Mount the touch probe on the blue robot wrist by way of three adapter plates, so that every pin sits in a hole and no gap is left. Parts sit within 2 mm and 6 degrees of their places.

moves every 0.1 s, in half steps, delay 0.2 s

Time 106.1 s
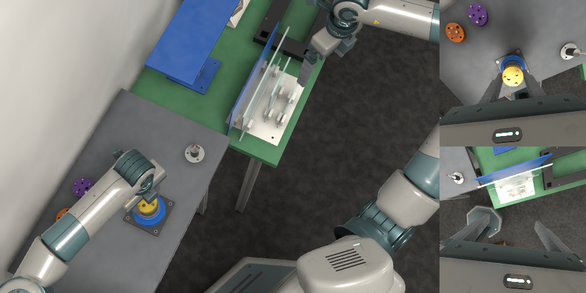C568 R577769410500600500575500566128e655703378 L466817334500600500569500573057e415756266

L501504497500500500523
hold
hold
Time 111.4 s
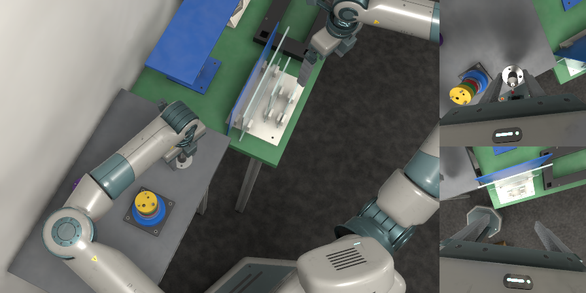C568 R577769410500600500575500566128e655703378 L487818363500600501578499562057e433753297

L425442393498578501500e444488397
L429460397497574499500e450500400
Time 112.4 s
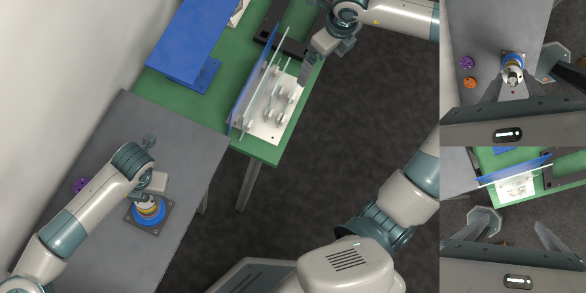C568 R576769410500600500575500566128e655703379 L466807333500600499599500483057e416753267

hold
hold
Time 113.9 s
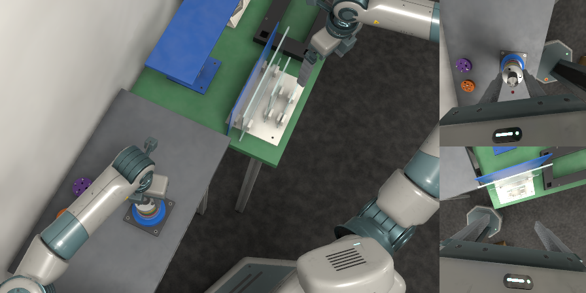C568 R577769410500600500575500566128e655703379 L465813333500600499598500482057e415757267

hold
L499504498500500500533
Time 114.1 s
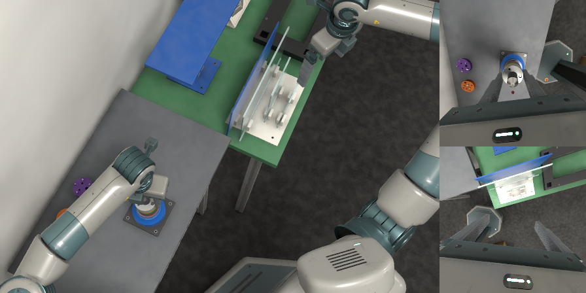C568 R577769410500600500575500566128e655703379 L465813333500600499598500482057e415757267

hold
hold
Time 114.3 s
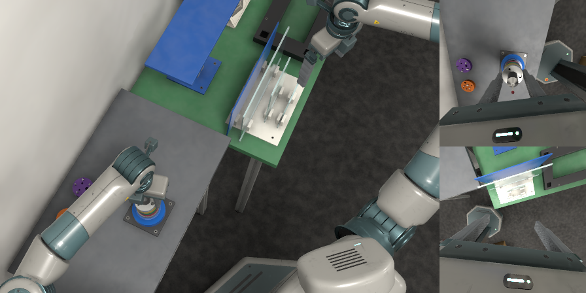C568 R577769410500600500575500566128e655703379 L465813333500600499598500482060e415757267

hold
L500486496
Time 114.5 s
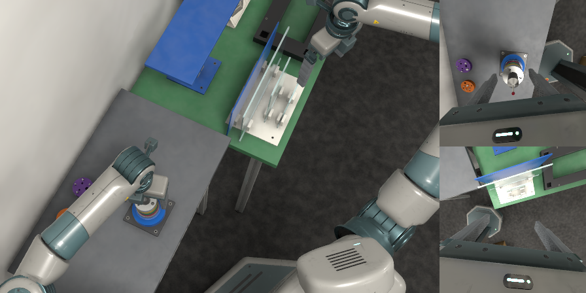C568 R576769410500600500575500566128e655703379 L465814333500600499598500482090e415757267

L503468497
L500436496
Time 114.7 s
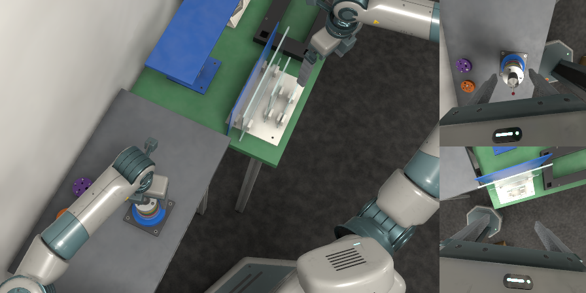C568 R577769410500600500575500566128e655703379 L465814333500600499598500482090e415757267

L500402494
L496380476502500499500e507430480
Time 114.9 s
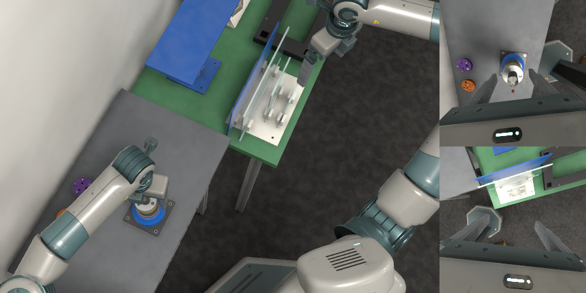C568 R577769410500600500575500566128e655703379 L465811333500600499598500482090e415756267

L489374448
L482386419
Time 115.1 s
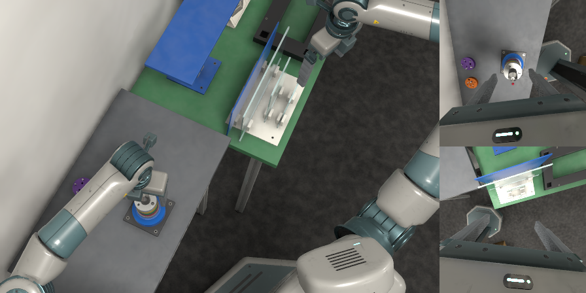C568 R576769410500600500575500566128e655703379 L465803333500600499598500482090e416753267

L476404400
L475430404
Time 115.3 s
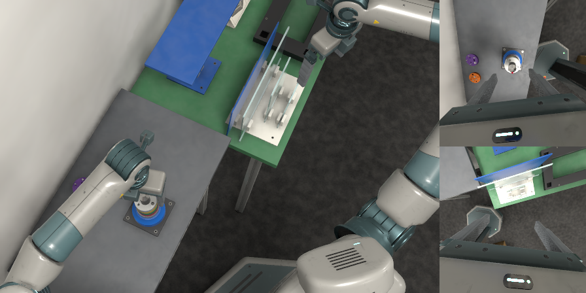C568 R577769410500600500575500566128e655703378 L464793329500600500598500482090e416746264

L480456422
L487478449
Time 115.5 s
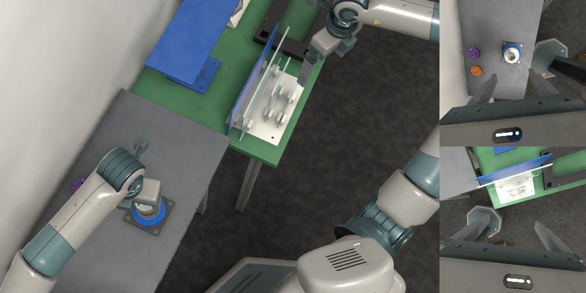C568 R577769410500600500575500566128e655703378 L463785321500600501598500482090e415742257

L495490472
hold
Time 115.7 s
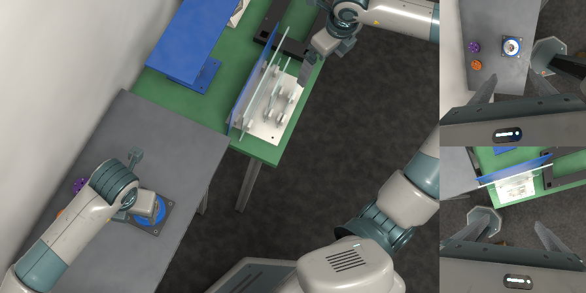C568 R576769410500600500575500566128e655703378 L461782315500600501598500482090e414741251

hold
hold
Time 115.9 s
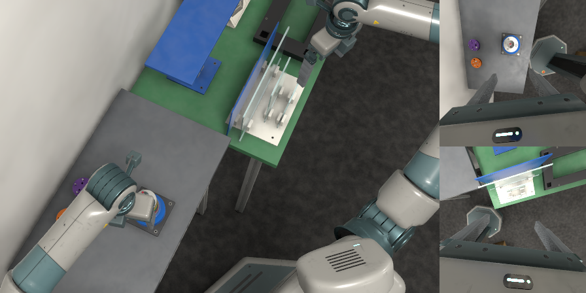C568 R576769410500600500575500566128e655703378 L460781313500600500598500482090e414741248

hold
hold
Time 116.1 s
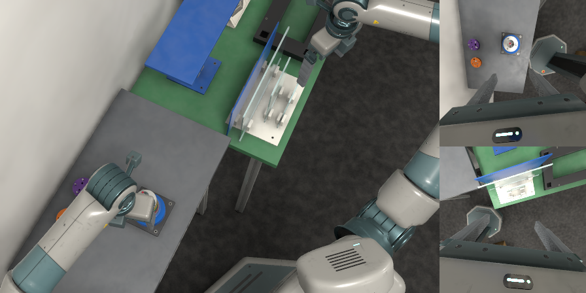C568 R576769410500600500575500566128e655703378 L461781313500600500598500482090e414741248

hold
hold
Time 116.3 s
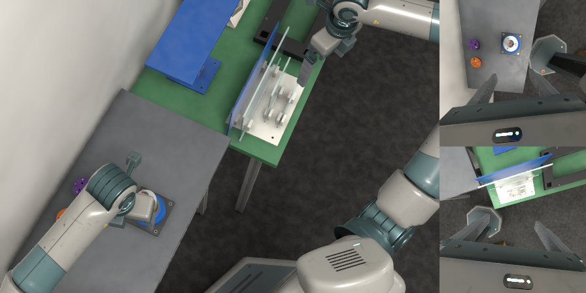C568 R576769410500600500575500566128e655703378 L461781313500600500598500482090e414741248

hold
hold
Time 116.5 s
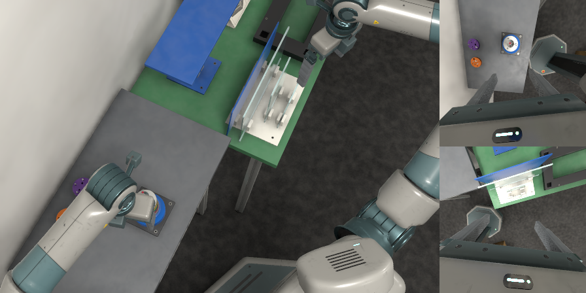C568 R576769410500600500575500566128e655703378 L460781313500600500598500482090e414741248

hold
hold
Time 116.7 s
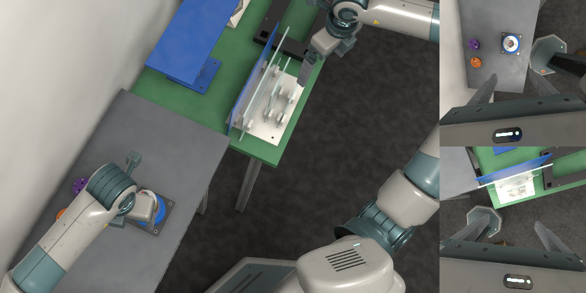C568 R576769410500600500575500566128e655703378 L460781313500600500598500482090e414741248

done
